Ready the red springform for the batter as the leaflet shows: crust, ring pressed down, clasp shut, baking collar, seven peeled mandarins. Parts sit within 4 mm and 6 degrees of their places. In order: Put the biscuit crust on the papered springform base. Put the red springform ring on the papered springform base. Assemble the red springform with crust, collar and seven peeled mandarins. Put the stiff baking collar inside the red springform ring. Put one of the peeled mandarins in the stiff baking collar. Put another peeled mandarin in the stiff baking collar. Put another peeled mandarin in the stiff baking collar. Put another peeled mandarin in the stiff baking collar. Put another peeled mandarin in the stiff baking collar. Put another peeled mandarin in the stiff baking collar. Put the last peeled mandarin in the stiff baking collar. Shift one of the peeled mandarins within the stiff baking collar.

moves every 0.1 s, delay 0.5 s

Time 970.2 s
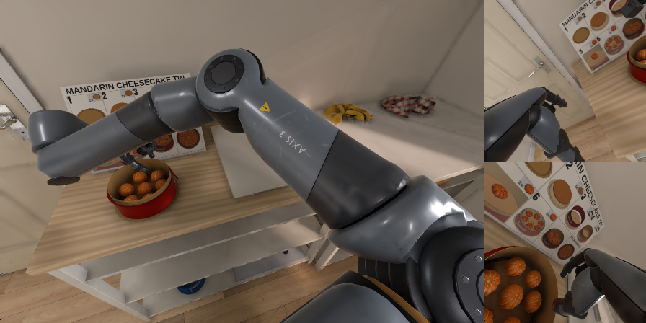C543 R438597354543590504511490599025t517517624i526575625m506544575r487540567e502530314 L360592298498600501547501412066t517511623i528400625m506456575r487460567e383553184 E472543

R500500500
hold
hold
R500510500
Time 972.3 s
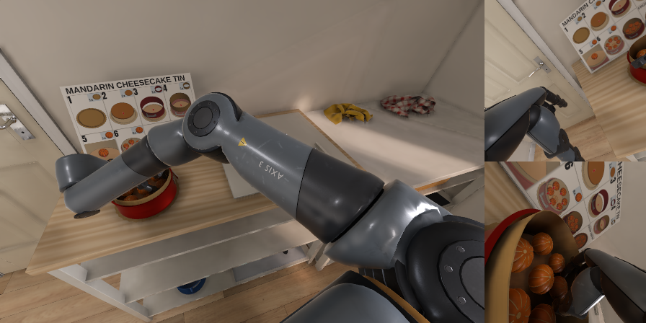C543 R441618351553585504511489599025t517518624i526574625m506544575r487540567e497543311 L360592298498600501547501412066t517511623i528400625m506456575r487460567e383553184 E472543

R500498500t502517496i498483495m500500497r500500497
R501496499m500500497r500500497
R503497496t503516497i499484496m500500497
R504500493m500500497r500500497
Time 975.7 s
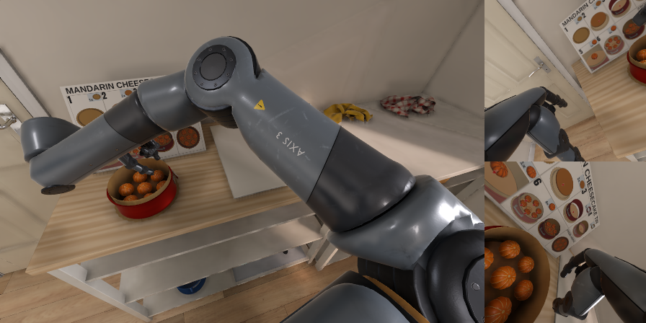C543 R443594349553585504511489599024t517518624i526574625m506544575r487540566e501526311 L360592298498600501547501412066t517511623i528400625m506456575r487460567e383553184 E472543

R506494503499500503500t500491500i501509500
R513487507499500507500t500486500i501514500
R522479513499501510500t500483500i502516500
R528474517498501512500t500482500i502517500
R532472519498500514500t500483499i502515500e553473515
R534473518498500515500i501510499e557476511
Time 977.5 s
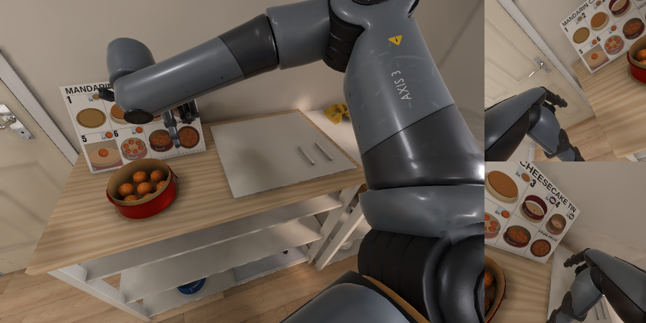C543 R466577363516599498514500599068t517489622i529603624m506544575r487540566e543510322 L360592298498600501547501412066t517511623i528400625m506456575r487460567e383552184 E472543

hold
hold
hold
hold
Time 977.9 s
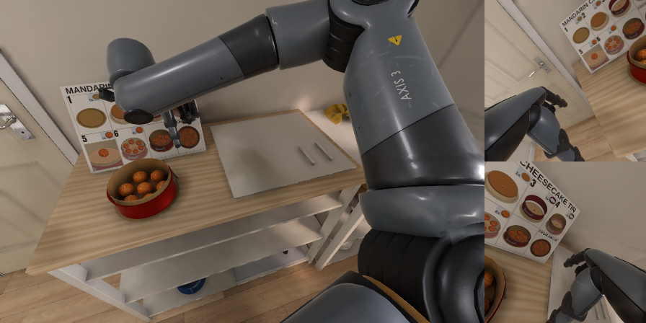C543 R466577363517599498515500599068t517489622i529603624m506544575r487540566e543510322 L360592298498600501547501412066t517511623i528400625m506456575r487460567e383552184 E472543

hold
hold
hold
hold
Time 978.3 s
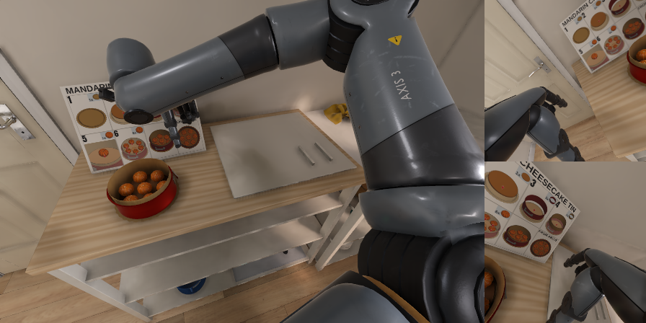C543 R466577363517599498515500599068t517489622i529603624m506544575r487540566e543510322 L360592298498600501547501412066t517511623i528400625m506456575r487460567e383552184 E472543

hold
hold
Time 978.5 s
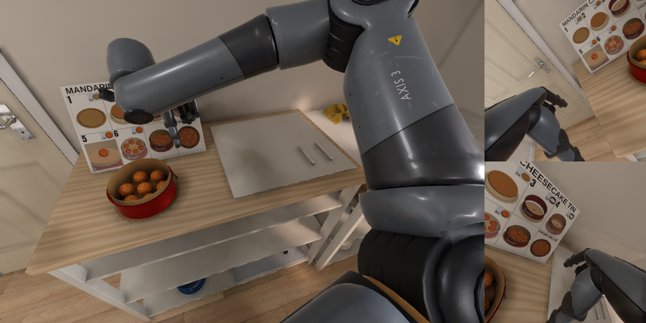C543 R466577363517599498515500599068t517489622i529603624m506544575r487540566e543510322 L360592298498600501547501412066t517511623i528400625m506456575r487460567e383552184 E472543

hold
hold
hold
hold
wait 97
done
